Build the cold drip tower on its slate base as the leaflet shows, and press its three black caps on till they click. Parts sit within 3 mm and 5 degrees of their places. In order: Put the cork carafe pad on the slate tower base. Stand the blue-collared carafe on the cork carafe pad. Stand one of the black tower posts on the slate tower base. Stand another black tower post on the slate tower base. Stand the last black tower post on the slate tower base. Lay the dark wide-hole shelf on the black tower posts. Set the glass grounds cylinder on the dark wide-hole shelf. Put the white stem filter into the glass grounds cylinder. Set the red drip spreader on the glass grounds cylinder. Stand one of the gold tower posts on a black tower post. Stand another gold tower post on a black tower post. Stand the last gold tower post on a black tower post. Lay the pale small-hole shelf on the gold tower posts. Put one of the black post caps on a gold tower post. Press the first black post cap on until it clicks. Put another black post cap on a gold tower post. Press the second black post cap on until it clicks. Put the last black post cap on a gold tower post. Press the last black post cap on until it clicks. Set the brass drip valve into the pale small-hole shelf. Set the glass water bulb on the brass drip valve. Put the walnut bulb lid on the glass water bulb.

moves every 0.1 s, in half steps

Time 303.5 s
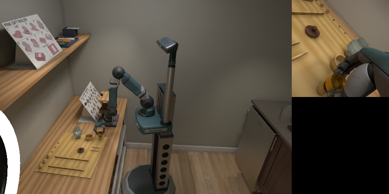C528 R415792628500600500400500493031t515523624i525569625m506570625e457654635

R502426499
R500410500
R500396503
R501392512500504500500
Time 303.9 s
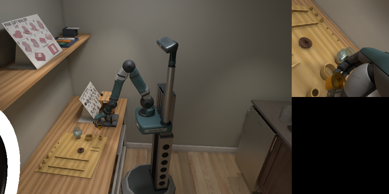C528 R415772628500600500400500494031t515523624i525569625m506570625e476641636

R504396525500508500500
R506402545500514500500
R508410561500518500500
R511418574502522499500
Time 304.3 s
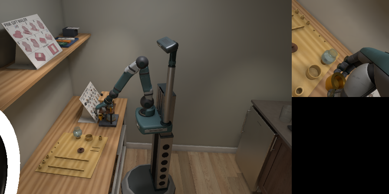C528 R417752638500600499400500505031t515523624i525569625m506570625e501633639

R510422580502524499500
R510426583502524499500
R512424586502524499500
R512424586502524499500t503519495i498489497
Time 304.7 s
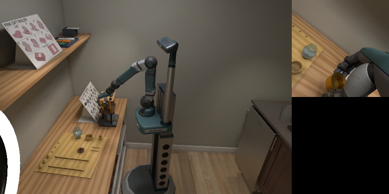C528 R420736655500600499402500522031t515523624i525568625m506570625e517632638

R512424586500524500500
R510426587500524500500
R512426589500524500500
R514436595502526499500
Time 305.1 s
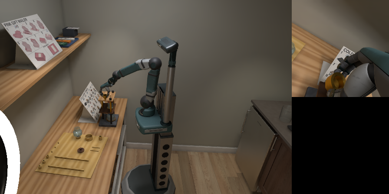C528 R422720671500600499408500539032t516523624i524569625m506570625e525633634

R514452602502528499500
R514482609503528500500
R516510611503528500500
R516530605500526500500
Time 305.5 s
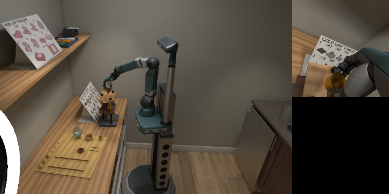C528 R425718692500600499417500556032t516523624i524569625m506570625e521632634

R516538591500522500500
R510540563503514500500
R505536534
R504524515
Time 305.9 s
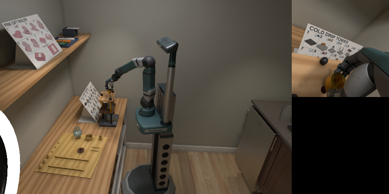C528 R427726703500600499422500563032t516523624i524569625m506570625e513632639

hold
hold
hold
R500500500
R498504501499500498500
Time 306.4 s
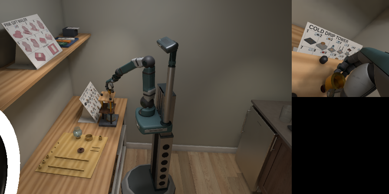C528 R427726703500600500422500563032t516523624i524569625m506570625e513632639

R498508501499498496500
R498510501
R497512500
R499512498
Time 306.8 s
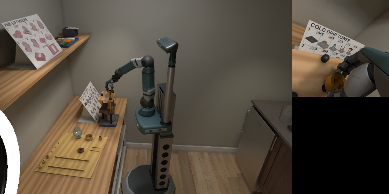C528 R427728703501600499421502562032t516523624i524569625m506570625e511632641

R500510500
R500510500
R500510500
R500510500
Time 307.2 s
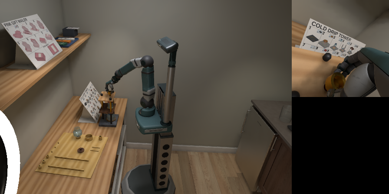C528 R427731703501600499421501562032t516523624i524569625m506570625e510632642

R500510500
R500512500
R500512500
R500510500
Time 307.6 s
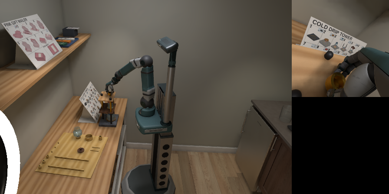C528 R427733703501600499422502562032t516523624i524569625m506570625e509632643

R502510499
R502510499
R500510500
R500512500
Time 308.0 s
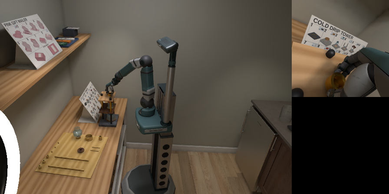C528 R427735703501600499422501562032t516523624i524569625m506570625e508632644

R500512500
hold
R500500500500500500500
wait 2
Rt500511498i499494499m500495499
Rt500501500i500499500m500499500
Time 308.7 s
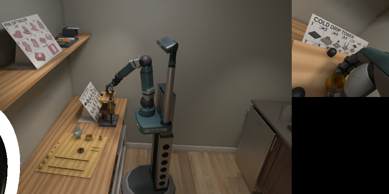C528 R427737703501600499422501562032t516522624i524569625m506570625e507632644

Rt500498500i500502500m500502500
Rt500496500i500504500m500504500
Rt500492500i500511500m500509500
Rt500492500m500508500
Rt500495500
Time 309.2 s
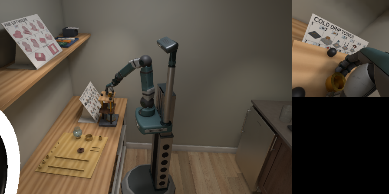C528 R427737703501600499422502562049t516515624i524579626m506578625e507632644

hold
hold
Ri499500500
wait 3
R500480500
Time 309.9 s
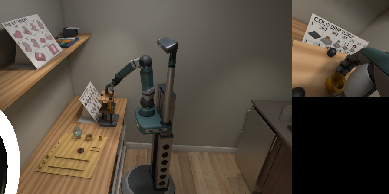C528 R427737703502600499422502562053t516513624i523580625m506580625e507632644

R496458495t500494500i500506500m500506500
R480450473500492500500i500507500m500507500
R457454450500482500500
R441462432500476500500
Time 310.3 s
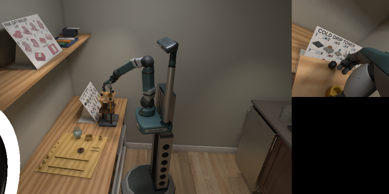C528 R421727697501600500417501555065t515507624i524587626m506587625e511632641

R433472420500474500500
R431488414498474501500
R427504412498474501500
R428528414498476501500
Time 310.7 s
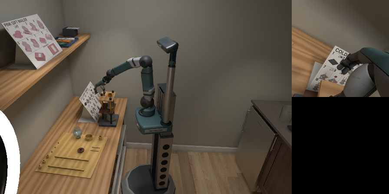C528 R407725680501600500408501538065t515507624i524587626m506587625e508632641

R432548419498478501500
R437560422498478501500
R441566424500480503500
R442570426500482503500
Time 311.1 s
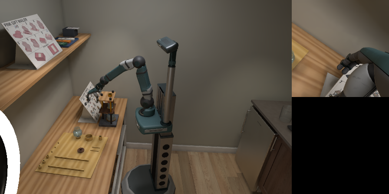C528 R394738665501600500403501524065t515507624i524587626m506587625e494634644

R443570428498482501500
R443570428498482501500
R443572428498484501500
R443572428498484501500
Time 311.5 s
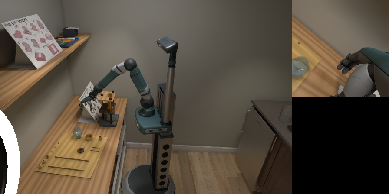C528 R382752651501600500401501512065t515507624i524587626m506587625e478640644

R444572429498484501500
R444572429500486503500
R446572431500486503500
R450570437498488501500
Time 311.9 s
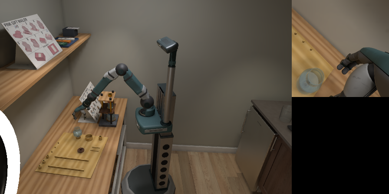C528 R370767637501600500400501501065t515507624i524587626m506587625e462649640

R458564447498490501500
R472554463
R487540482
R495522494500498500500
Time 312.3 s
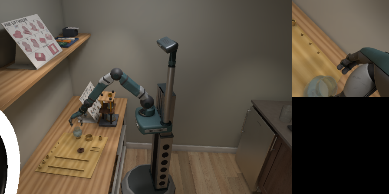C528 R365777631501600500400501498065t515507624i524587626m506587625e452658637

hold
hold
hold
R503514500500500503500
R504528502
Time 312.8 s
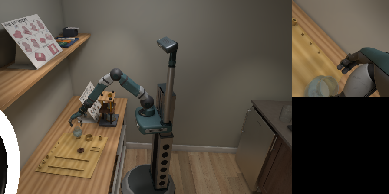C528 R365778631500600500400500497065t515507624i524587626m506587625e451659637

R504534502
R501534502
R500530500
R500524500
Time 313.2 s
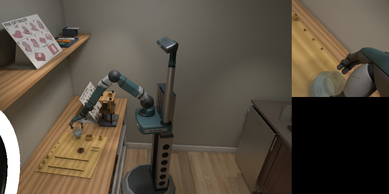C528 R365785631500600500400500497065t515507624i524587626m506587625e448663637

R500514500
hold
hold
Rt500506500i500496500m500495500
hold
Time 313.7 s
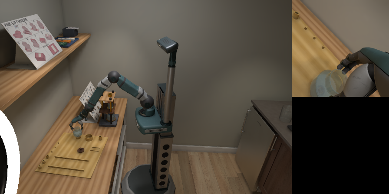C528 R365787631500600500400500497063t516508624i523586626m506586625e447664637

Rt500506500i500496500m500495500
Rt500504500i500495500m500495500
Rt499504500i500495500m500495500
Rt499504500i500495500m500495500
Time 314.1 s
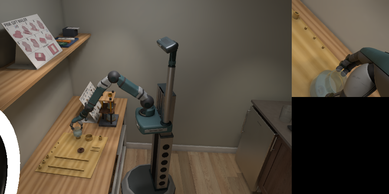C528 R365787631500600500400500497050t515515624i523580626m506579625e447664637

Rt500504500i500495500m500495500
Rt500499500i500495500m500501500
Ri500499500m500499500
Rt501509499i500497499m500496499
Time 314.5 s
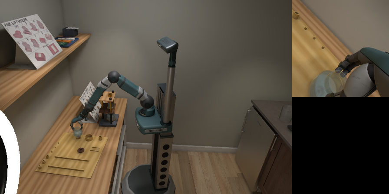C528 R365787631500600500400500497048t515514625i524576626m506578625e447664637

Rt501520497i499493499m500491498
Rt502526495i499489498m500489497
Rt501523495
Rt501524495i499487498m500487497
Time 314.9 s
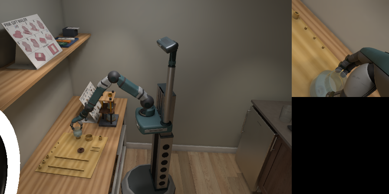C528 R365787631500600500400500497044t515518624i524576625m506577625e447664637

hold
hold
hold
R500478500
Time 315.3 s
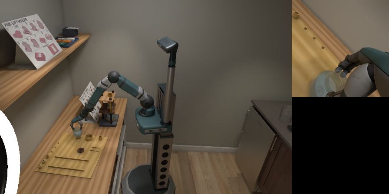C528 R365787631500600500400500497044t515517624i524575625m507576625e447664637

R502454503
R512434513500502500500
R524424525500506500500
R536418541500508500500
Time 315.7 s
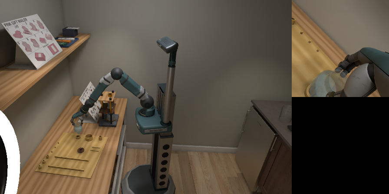C528 R368775633499600500400499499044t515517624i524575625m507576625e455656638

R544416552500510500500
R549414558500512500500
R549414558500512500500
R550416560499514498500t503524495
